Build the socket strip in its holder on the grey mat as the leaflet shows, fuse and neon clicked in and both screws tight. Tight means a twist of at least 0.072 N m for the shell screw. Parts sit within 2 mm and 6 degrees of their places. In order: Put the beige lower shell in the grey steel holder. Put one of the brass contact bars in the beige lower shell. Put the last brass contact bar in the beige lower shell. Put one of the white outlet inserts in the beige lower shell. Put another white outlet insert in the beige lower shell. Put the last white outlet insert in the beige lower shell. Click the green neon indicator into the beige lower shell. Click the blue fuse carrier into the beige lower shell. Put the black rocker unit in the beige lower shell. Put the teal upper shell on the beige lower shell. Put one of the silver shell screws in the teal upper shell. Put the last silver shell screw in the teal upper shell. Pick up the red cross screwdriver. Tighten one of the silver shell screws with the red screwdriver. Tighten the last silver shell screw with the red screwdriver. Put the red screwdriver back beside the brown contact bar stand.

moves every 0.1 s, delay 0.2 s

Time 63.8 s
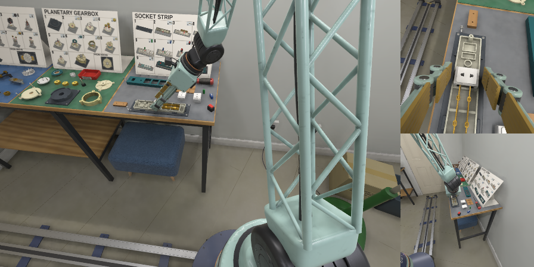C550 R455632413436576510515500599063e522463351

R531482522500499499500
R538488527
R540496529
R542503529
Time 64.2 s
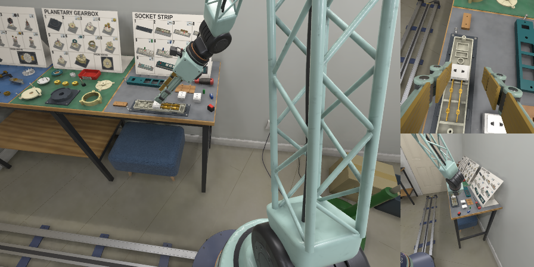C550 R462623418436576510515499599063e528459347

R535509524
R524516517
R512516509
R505510504
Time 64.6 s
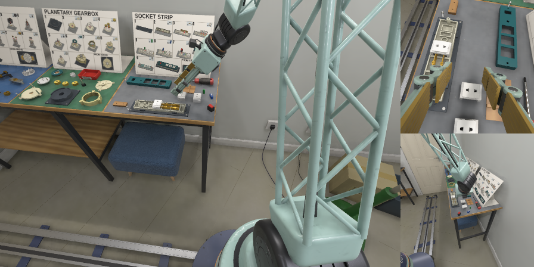C550 R479624428436576509514500599063e538463353

hold
hold
hold
R499505500
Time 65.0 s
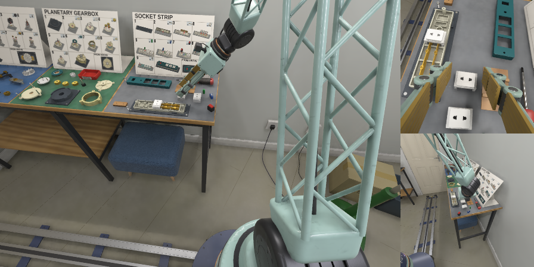C550 R482628431436576509514500599063e540465357

R499511500
R500515501
R500514500
R500508500
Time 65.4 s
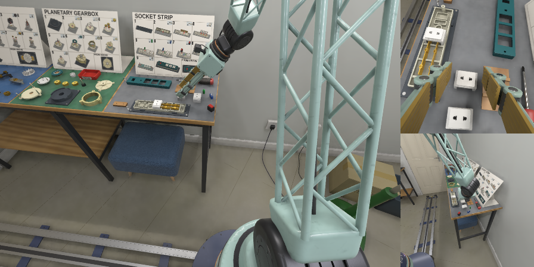C550 R482630431436577509514500599063e539466358

hold
R501500500500500499500
hold
hold
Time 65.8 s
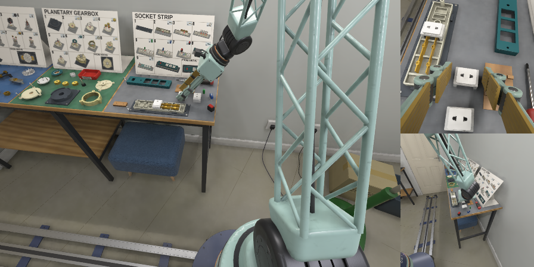C550 R482634431436576509514500599063e539469361

R500500500500500500460
R500500500500500500460
R500500500500500500460
R500500500500500500460
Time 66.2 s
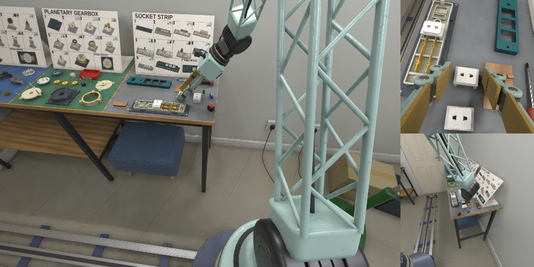C550 R482634431437577509514500599063e539468361

R500500500500500500490
R500500500500500500490
R499499499500500500490
R497492497
R493484492
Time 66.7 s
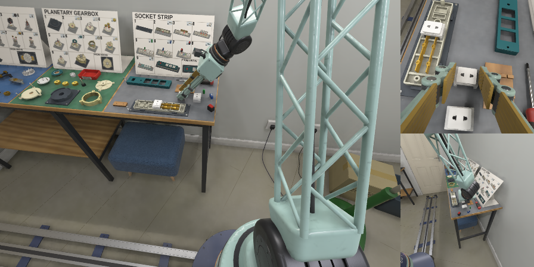C550 R482634431437577509514500599046e539468361

R485480481
R476481470
R469486463500500500500
R469492462
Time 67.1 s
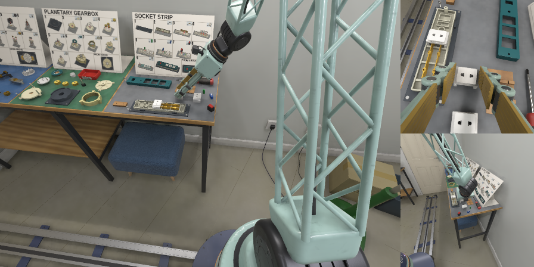C550 R479629427437577509514500599046e537464355

R476501471
R485508482
R494507493
R498503498
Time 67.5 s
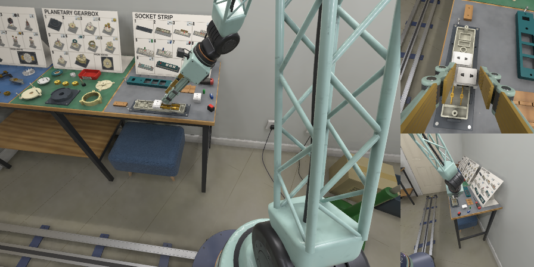C550 R467625413438578511515498599046e530458345

hold
hold
R500502501
R500503501
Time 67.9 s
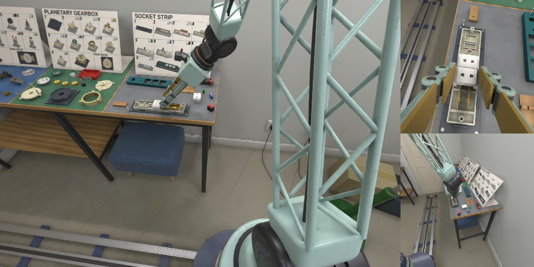C550 R465627411437577509514500599046e529459346

R500506500
R501509500
R500511500
R500510500
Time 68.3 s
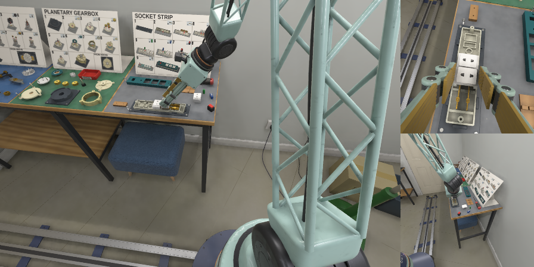C550 R465628411437577509514500599046e529460348

hold
R499503500
hold
hold
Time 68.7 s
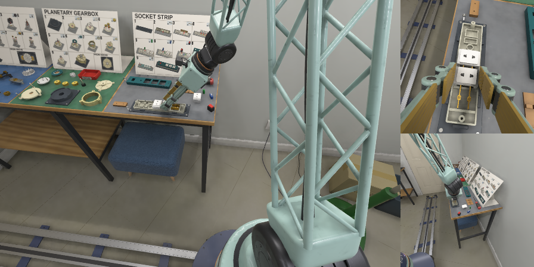C550 R465632411437577509514500599046e529461350

R500501500500500500516
hold
hold
hold
hold
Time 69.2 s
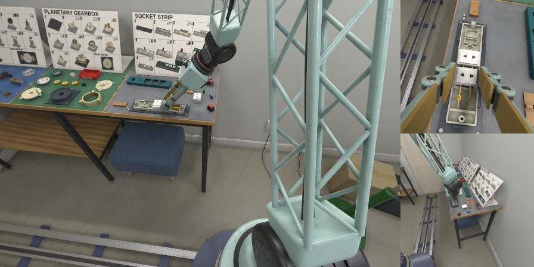C550 R465632411437577509514500599047e528462350

hold
R500498500
R500491500
R503483502
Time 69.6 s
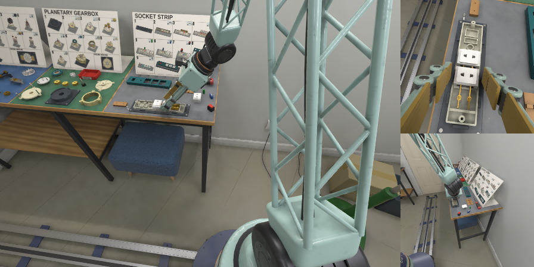C550 R465632411437577509514500599063e528462351

R517482509
R533487517500499500500
R545494522500498500500
R548498523499498500500
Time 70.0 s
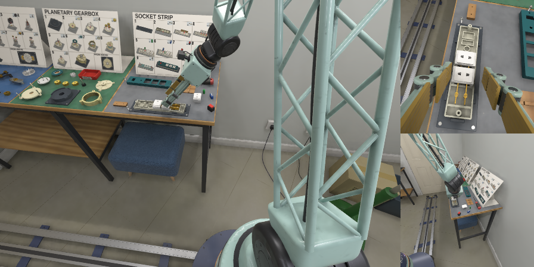C550 R470626413437577510514499599063e531459347

R549501524499498499500
R548504524
R541508520500499499500
R531510515
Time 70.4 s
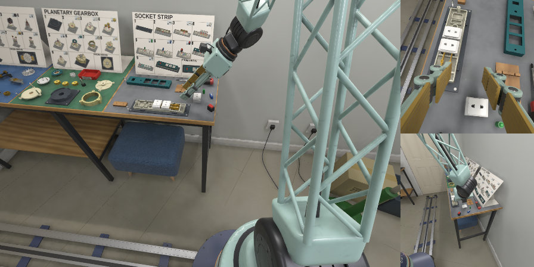C550 R490625422437577507511500599063e543461351

R516508508
R505503502
R500501500501500499500
hold
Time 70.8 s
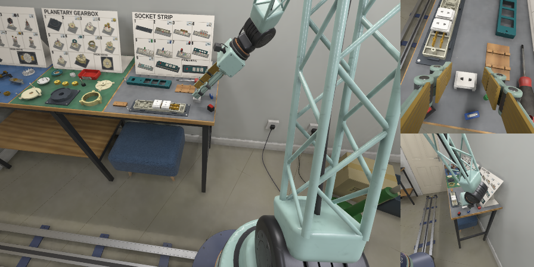C550 R501628428437577506510500599063e551465356

hold
R499505500
R499511500
R500515500
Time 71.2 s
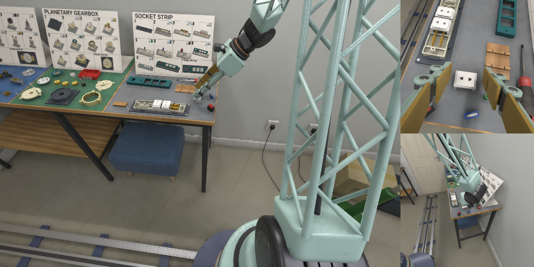C550 R501628428437577507510500599063e551465356

R500514499
R500509500
R500503500
hold
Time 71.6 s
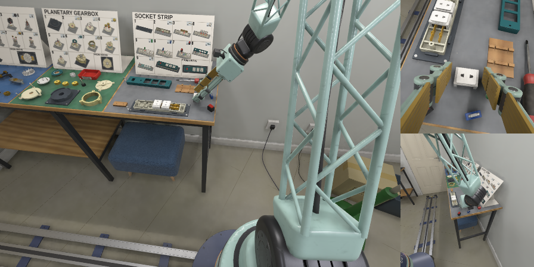C550 R501634427437577506510500599063e551467360

hold
R500500500500500500460
R500500500500500500460
R500500500500500500460
R500500500500500500460
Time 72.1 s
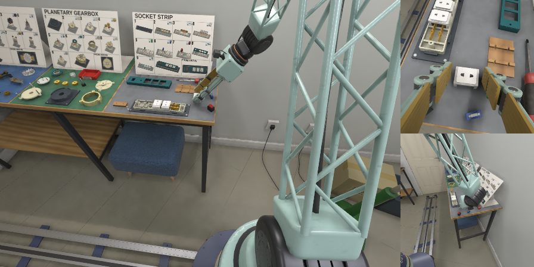C550 R501634427437577507510500599063e551468360

R500500500500500500490
R500500500500500500490
R499499500500500500490
R497493498
R494487495
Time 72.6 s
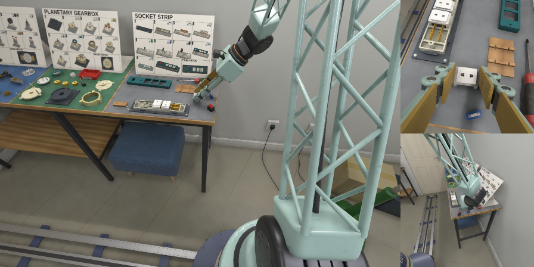C550 R501634427437577507510500599046e551468360

R485483488
R475483482500501500500
R466486476500502500500
R463489473
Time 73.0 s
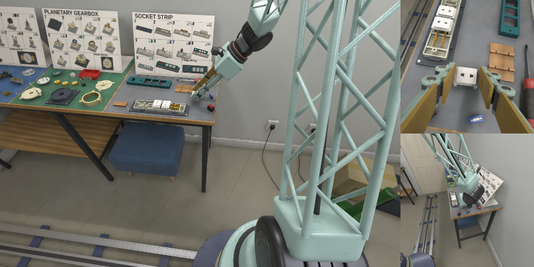C550 R498629425437577507510500599046e548464356

R463494473499501501500
R467497475499501501500
R475503482499501501500
R486508489
